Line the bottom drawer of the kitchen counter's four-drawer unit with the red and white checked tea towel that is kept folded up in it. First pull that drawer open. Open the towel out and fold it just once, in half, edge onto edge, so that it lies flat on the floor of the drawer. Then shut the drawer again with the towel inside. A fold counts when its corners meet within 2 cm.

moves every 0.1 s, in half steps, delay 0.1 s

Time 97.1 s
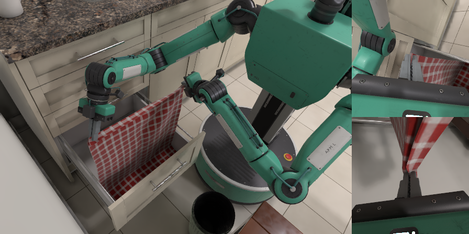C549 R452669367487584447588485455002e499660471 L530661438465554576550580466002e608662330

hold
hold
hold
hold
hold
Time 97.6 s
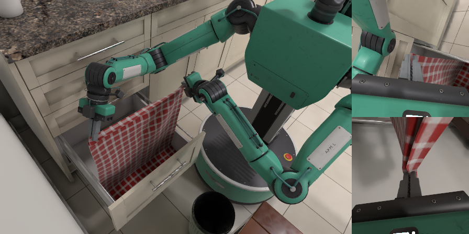C549 R452669367487584447588485455002e499660471 L530661438465554576550580466002e608662330

hold
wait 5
R502496500
L502496500
Re495506493 Le492502497
Re493512493 Le488510496
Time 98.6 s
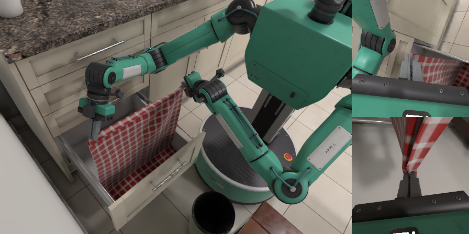C549 R452668367487584447588485455002e499660471 L530661438465554576550580466002e608662330

R502496498e490518488 Le486516498
Re490518488 Le486518498
Re490522488 Le484520499
Re490522488 Le484520499
R502496500e490522486 Le484518499
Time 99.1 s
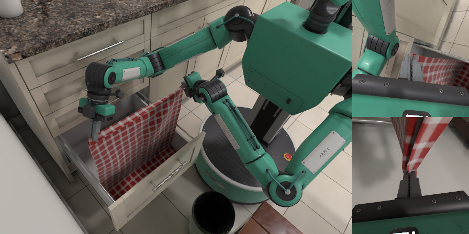C549 R452668367487584447588485455002e497665469 L530661438465554576550580466002e605665330

Re492520489 Le486518500
R502498500e492516489 L502498500e488516500
Re493512491 Le492512501
L502500500
Re497504493 Le498504500
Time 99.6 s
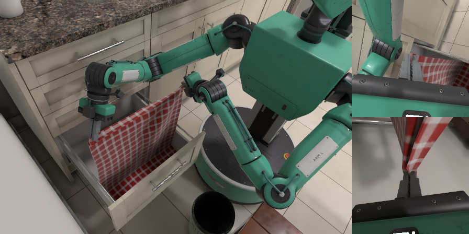C549 R452668367487584447588485455002e495670467 L530661438465554576550580466002e601670329

hold
hold
hold
hold
hold
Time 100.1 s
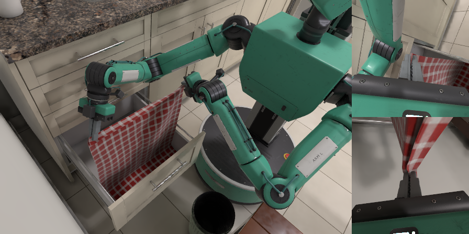C549 R452668367487584447588485455002e495670467 L530661438465554576550580466002e601670329

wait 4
R490512511507504497500 L492512511501498504500
R480528523513510494500 L480528521505496509500
R468546537520514491500 L468546535506496511500
R460556544524518488500 L463556543508496513500
R456560550527520486500 L458562546510494516500
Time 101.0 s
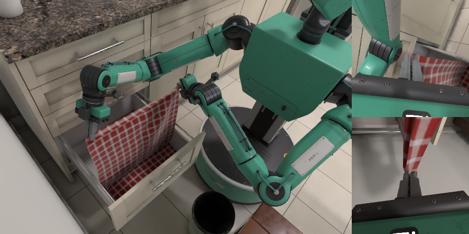C549 R446676373488590457584486447002e494670467 L524668443461550577546583470002e601675333

R456558550529520486500 L458564546512494516500
R456556550529518486500 L458562544512494516500
R457558550529520486500 L456562546509494518500
R457560552527520486500 L456562546509494518500
R459558550527520486500 L458562546512494516500e504530551
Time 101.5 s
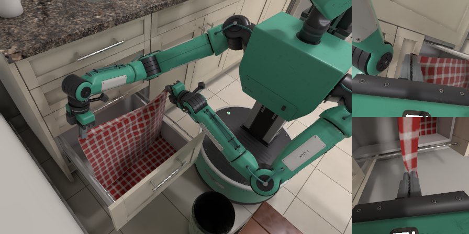C549 R434692386496598483571491430002e492666465 L512685455451536579535592479002e604687347

R459558550527518486500 L458562544512494516500
R460558546526516490500 L459564542507494517500
R470562536520510499500 L471570532499498518500
R482570521513500510500 L483574518489502518500
R492578509505490521500 L493578505481504519500
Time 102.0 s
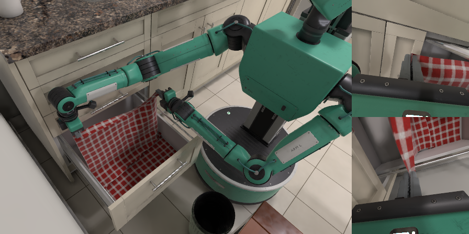C549 R424709397503600503561501421002e491661458 L502702465444525579521597484002e604693359

R497582504498484526500 L500582498474506520500e490490500
R502582500497482528500 L503586494472508522500
R502578498498482526500 L503580494472508520500
R502562498499486520500 L503564496477506515500
R500542500498490514500 L504544499484504512500
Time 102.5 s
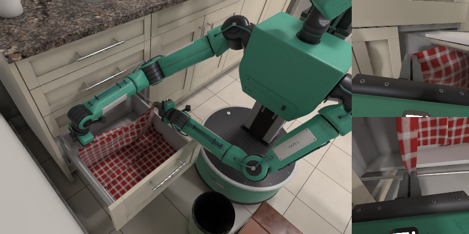C549 R424731397481598502570515430002e496673465 L502724465444532576502593462002e602691361

R500520498499494508500 L504522501
R502506500499498504500 L502506500498502502500
hold
hold
hold
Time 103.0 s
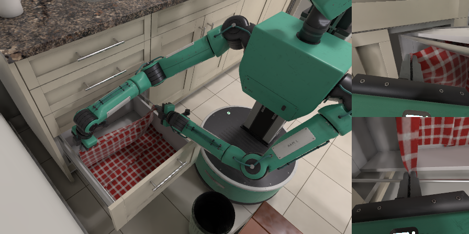C549 R424735397476597500572518433002e498676467 L502729465444534575499590457002e601691362

hold
R500496500 L502496500
L502494500
R500496500
hold
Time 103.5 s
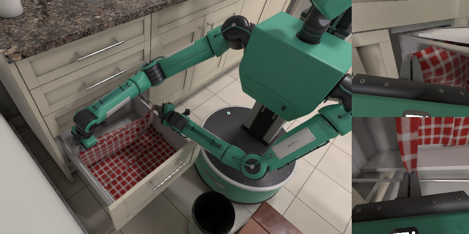C549 R423735397476597500572518433002e498676467 L502728465444534575499591458002e601691362

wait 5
R502480500502500498500 L502480500505498497500
R502460498503500496500 L504462503510494489500
R502438498505502495500 L504440503517492482500
R504428499507502493500 L504428503524490480500
R505422497507502493500 L502422502526488478500
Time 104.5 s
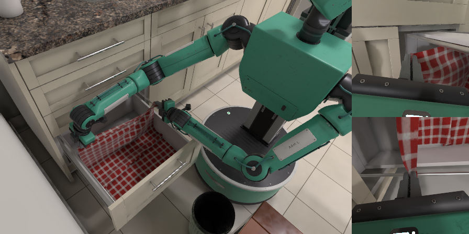C549 R423726397479598503572518432002e497673466 L502720465444533576509594466002e602692361

R505422497508502491500e481462483 L502422502526488478500
R506424499508504491500 L504422499526490478500
R507422497506502491500 L507424495526490480500e512510504
R509428491498490489500 L509428493519494497500
R510434487488480486500 L511434494511500518500
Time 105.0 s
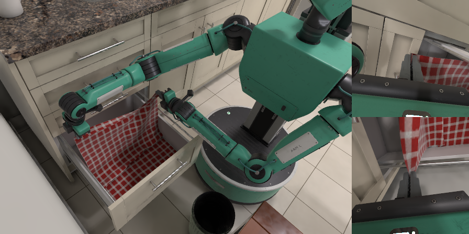C549 R425707396487599508572515432002e492664463 L503700464442526577529595490002e606696362

R512440486482476485500 L511438492508504528500
R515438484480474485500 L514436490509504530500
R514438486480472485500 L516438488509504530500
R514438486480474485500 L516438488508502528500e487472455
R512450490484480487500 L514450490506502523500e483468457
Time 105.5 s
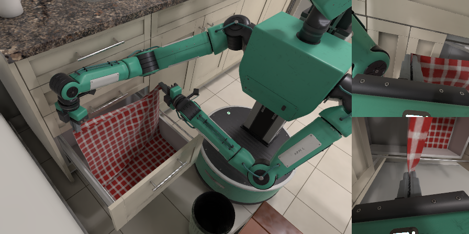C549 R428691393501600491587495450002e489659463 L506684462440506580505600497002e607694356

R509464491489486492500 L511464492505502517500e483470465
R507480495494492497500 L507480495e487478478
hold
hold
hold
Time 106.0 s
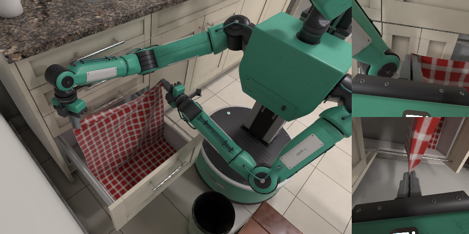C549 R429685391507599485590487459002e488657463 L507678460440498580496600499002e604689349

hold
hold
hold
hold
hold
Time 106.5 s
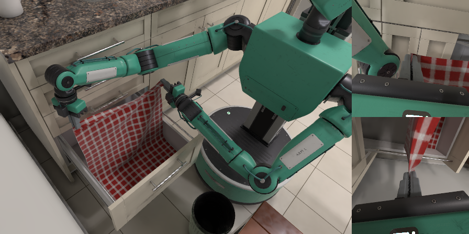C549 R429685391507599485590487458002e489657463 L507678460440498580496600499002e605689349

hold
hold
hold
hold
hold
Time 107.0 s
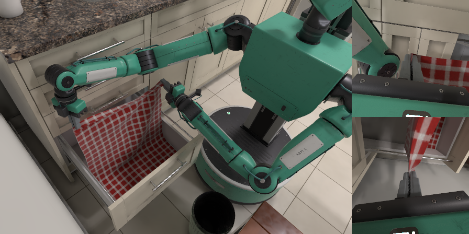C549 R429685391507599485590487458002e489657463 L507678460440498580496600499002e605689349

hold
hold
hold
hold
hold
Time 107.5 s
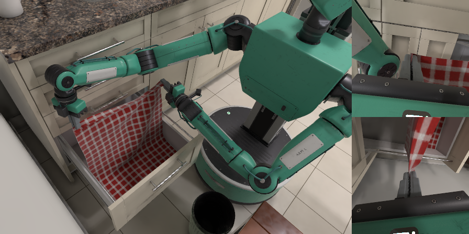C549 R429685391507599485590487458002e489657463 L507678460440498580496600499002e605689349

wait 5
R497504504504504503500 L499504506501502496500e495498505
R494512509511506508500 L494512509502504490500e492498511
R490522515518510515500 L492518515503506484500
R487526518521514520500 L489524518503506480500
R487528520523514522500 L487528520504508476500
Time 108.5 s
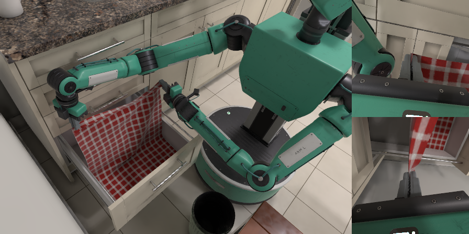C549 R427689393499600493588498453002e489657463 L505682462443502582504600501002e603689351

R486528522523514522500 L485530518504508476500
R485528520523514522500 L485528518504508476500
R487526520523514520500 L485528518504506478500
R490520515518512515500 L490520515503504482500
R494514511512508512500 L492514509502504486500
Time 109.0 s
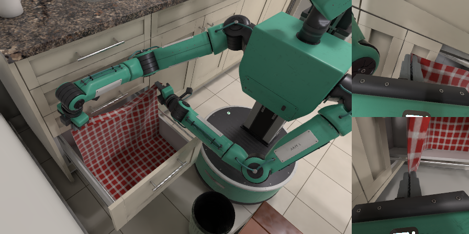C549 R423697398481597515579524444002e489659463 L501690467450510586525597503002e600689359

R497504506507504507500 L497506506
hold
R502496500
hold
hold
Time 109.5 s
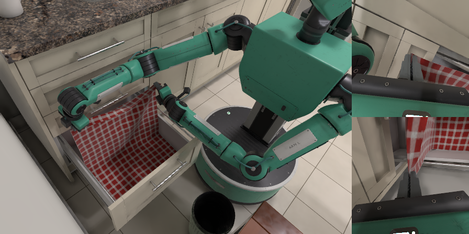C549 R422698399478596519577529443002e490660462 L500691468452511587529596504002e599689361

hold
hold
L500500498
hold
L502498500
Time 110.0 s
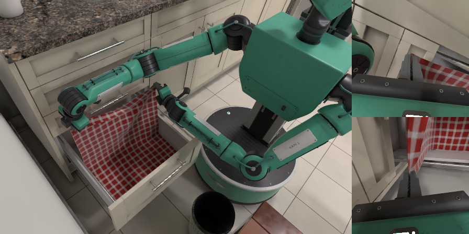C549 R422698399478596519577529443002e490660462 L500692468452511587529596504002e599689361

hold
hold
hold
hold
hold
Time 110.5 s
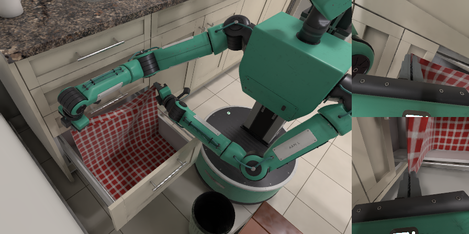C549 R422698399478596519577529443002e490660462 L500692468452511587529596504002e599689361

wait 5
L502498500
R502504500 L502506500
R502518500e500516498 L502520500e498516500
R502536500e500534498 L502536500e498532500
R502548500e500546498 L500548498e501546504
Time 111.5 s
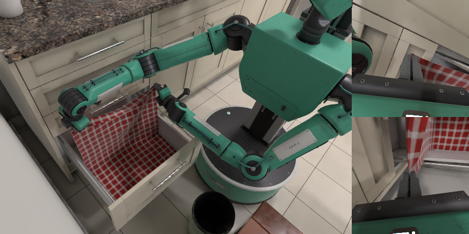C549 R422700399478596519577529443002e490661463 L500694468452511587529596504002e600691362

R502544500e501544496 L502544500e503548507
R502538500e501542496 L502538500e500544502
R500536500e501542496 L502538500e500542502
R500536500e501542496 L502538500e500542502
R502528500e499538496 L502528500e494536497
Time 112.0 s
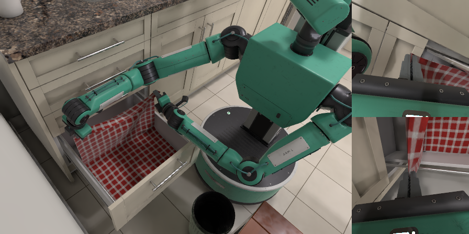C549 R422713399478596519577529443002e490672463 L500706468452511587529596504002e600702362

R502512500e498522498 L502512500e493520495
Le496506497
hold
hold
hold
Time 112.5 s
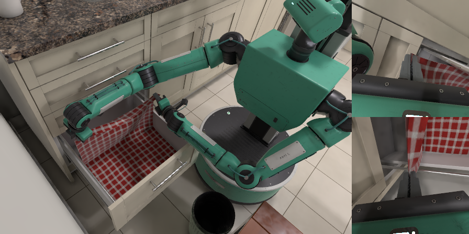C549 R422716399478596519577529443002e490677463 L500710468452511587529596504002e599707361

hold
hold
hold
hold
R502496500
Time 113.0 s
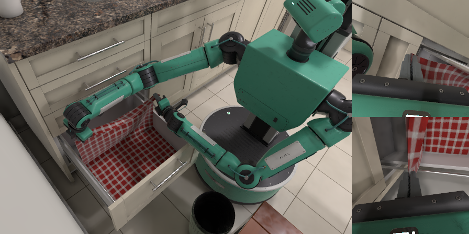C549 R422717399478596519577529443002e490677463 L500710468452511587529596504002e599707361

hold
R502500500500500500500 L502500500498500500500
R505510497499500494500 L505508497494504501500
R507522495496498485500 L507520495488508502500
R509532491495496479500 L509532491483512503500
R512540490494496475500 L512540490479514503500
R516544486491498478500 L514542486478514500500
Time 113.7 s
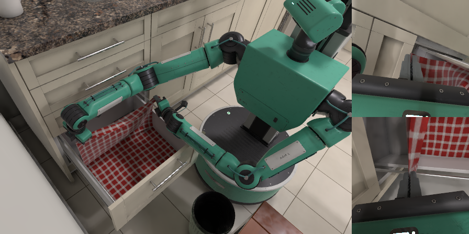C549 R423721399487598517580521444002e490678460 L501714467456518588528596495002e598706360

R519542485491500491500 L517542482480514499500
R520540479491504509500 L519538481483514493500
R522540475489506520500 L522536479485516490500
R525538474488508526500 L524534478486516488500
R527540472489508529500 L525536474486514486500
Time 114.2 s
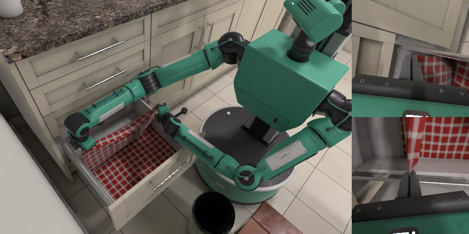C549 R428733394489599509580514441002e493684460 L505725463469533589529592476002e596702356

R525538470489508529500 L525534474488514486500
R527538472489508529500 L525534474488514486500
R527538472487508528500 L525536472488514486500
R527538472489508529500 L525536472486516488500
R525538472489508529500 L525536472486516488500
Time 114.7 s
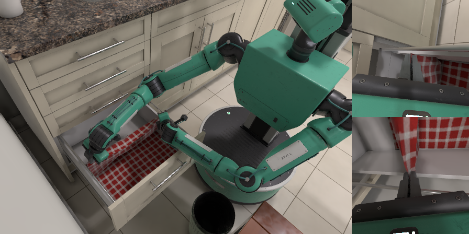C549 R435744386465594501570527434002e499696467 L511735456485546587537585461002e595700353

R525534472490508527500 L525532474488514488500
R522526479493506521500 L520524479490510488500e490486496
R514516486495504515500 L512514486493506493500e492488499
L505506493496504497500
L504502499
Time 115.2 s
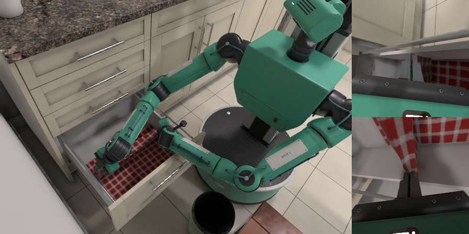C549 R440752380446584497559535427002e505703468 L516743450499555583540577450002e593697352

hold
hold
hold
hold
hold
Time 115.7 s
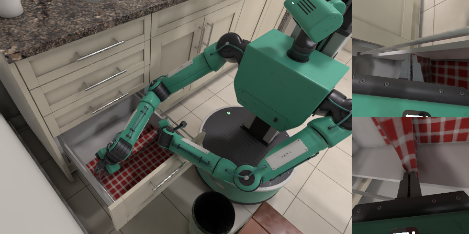C549 R440753380446584497559535427002e505703468 L517743450500556583540576449002e593697352

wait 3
R507508493495498495500 L505504495494498497500
R515520484489498490500 L510510489489496494500
R524530476484498485500 L515516482484496489500
R527536470481496481500 L518518477478494486500
R529540468479494478500 L520520475476494486500
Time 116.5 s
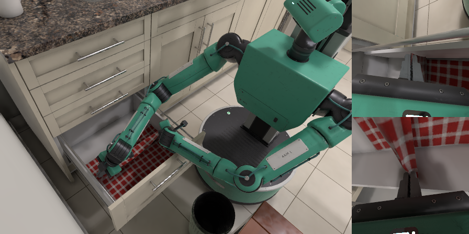C549 R444758376453588489563524426002e507705468 L519746447501563578545569444002e593695350

R529540468480496476500 L520522475476494486500
R532540467480496476500e512512490 L522522477478494486500
R532540467477496478500e512510490 L520520475476494486500e483470491
R529540468479496478500e514512488 L520520475476494486500e483468493
R529538468479494478500 L520518477476494486500
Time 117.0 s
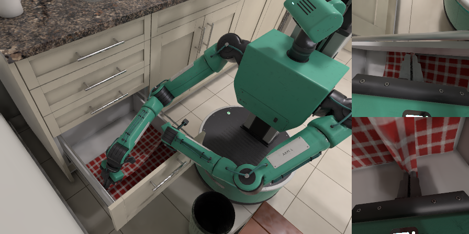C549 R451769368473592470568496427002e510709466 L524752441506577563557549434002e590688346

R531538469480494476500 L522520475476494486500
R531538469478496476500 L522520475476494486500
R532538467477496478500 L520518475476494486500
R529536470479496480500 L520518477478494486500
R524526476484496483500 L517514481482496489500
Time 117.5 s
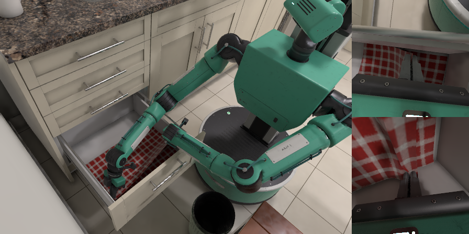C549 R459780359494588453567469433002e515712461 L529758435514588546565527429002e586682346

R517518482490498488500 L512510486487496494500
R508506489 L507502493
R503500496498500498500
L502498500
hold
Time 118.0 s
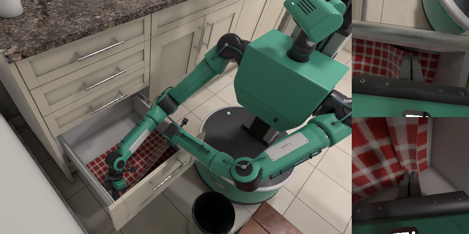C549 R462784356501585447565459436002e517713456 L531760432516590540568519429002e585680347

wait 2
R492486509505500507500 L495492507506502503500
R483472519510502514500 L488482514513504506500
R473456528517504519500 L482474521520504511500
R468448533522504524500 L477468527526506514500e511514492
R466442537526504527500 L475466530530506517500
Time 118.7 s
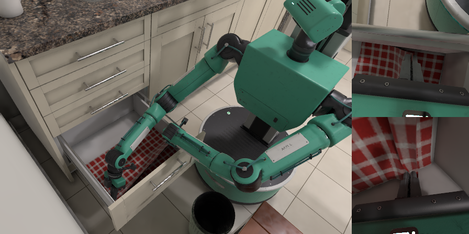C549 R459779360494588453567469433002e515712460 L529757435513587547566528430002e586682346

R465442539526506527500 L473464530530506517500
R463442539526506527500 L473464528530506517500
R466442537526504527500 L473462528530506517500
R466440537526504527500 L477464529530508515500
R463438539526506527500 L477462529530508515500
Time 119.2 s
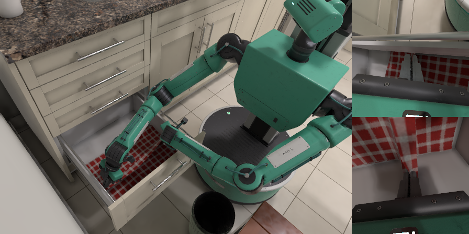C549 R449765369470592475568502427002e509707466 L522748442505574568555554437002e590688346

R466440537526506527500 L477462529530506517500
R466438535524504524500 L479460529528504517500
R468438535520502511500 L477456531524496514500e508518515
R471438532514500498500 L473450532520488513500e504510511
R473440530511498492500 L473448532518484513500e505510507
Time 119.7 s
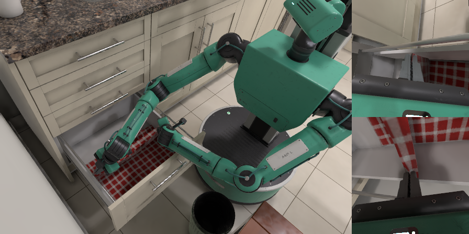C549 R440749379451587495562530428002e503701467 L515738450499555584544575451002e592695351

R473442530512498490500 L473448532518482511500
R473440530512500488500 L473448530516482511500
R473438530512500490500 L475448530516482511500
R475440528512498490500 L477446531518484511500
R475440528512498490500 L475446530518482511500
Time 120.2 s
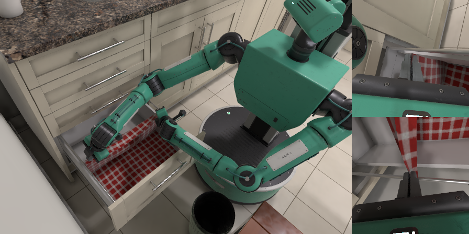C549 R433734387459591504566532432002e497692467 L508725458481541589542586470002e593697353

R473438530512498488500 L475444530516482511500
R473438530512498490500 L475444530516482511500
R473438530512500490500 L475446528518482511500e501510520
R475440528512500490500 L477448527518484511500
R482452523509500491500 L482458521513486510500
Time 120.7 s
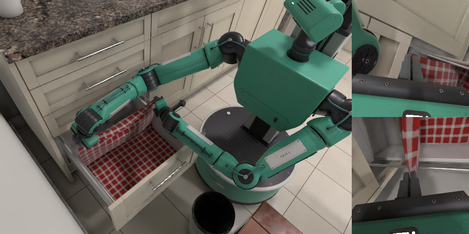C549 R425719394469594513570532436002e492682465 L501711465463524590537592490002e594700357

R487466516507498495500 L488470514509490508500
R495480507 L495482507
R500490502502500500500e496490497 L500492502
hold
hold
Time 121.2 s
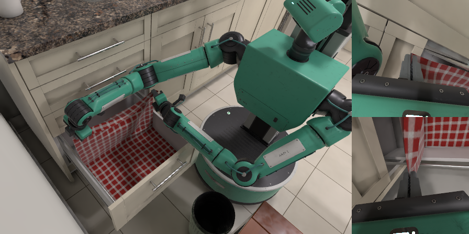C549 R422711398473595518572532438002e489677463 L498704469456516588532595499002e594701360

hold
hold
hold
hold
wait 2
R500506500501498496500 L502506500
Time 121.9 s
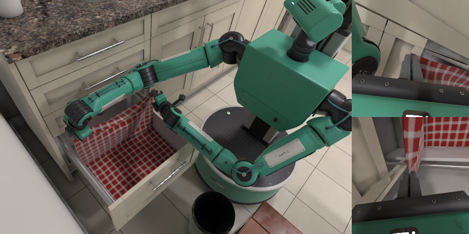C549 R422711398473595518572532438002e489676463 L498705469456516588533595499002e594701360

R500514500499498492500 L502516500496498501500
R502522500500496488500 L502526500493498503500
R502526500498496486500 L502532500491500503500
R502530500499496484500 L502536500491500503500
R502532500499496482500 L502534500489500502500e498498500
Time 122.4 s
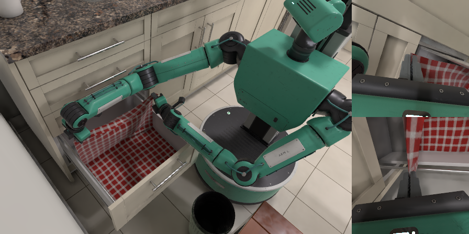C549 R422717398482597517576525440002e490677461 L498711469455520587531595495002e594702361

R502532498499494482500 L502536500489500502500e493490495
R502530500499494484500 L502534498489500504500e492490497
R502530500499496484500 L502534500489500504500e498496502
R502530500499496484500 L502534500491498503500e496494501
R502522500500496488500 L502528500494498501500e494494501
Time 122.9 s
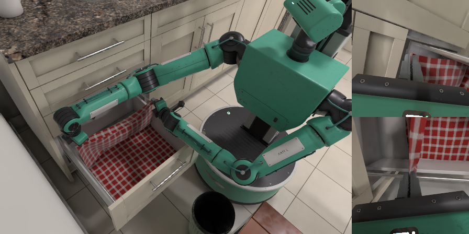C549 R422726398498599516581511443002e490676454 L498721469454526585529595486002e593700360

R502514500499498492500 L502518498494500501500
hold
L502500500
R502496500500498500500
L502498500500500502500
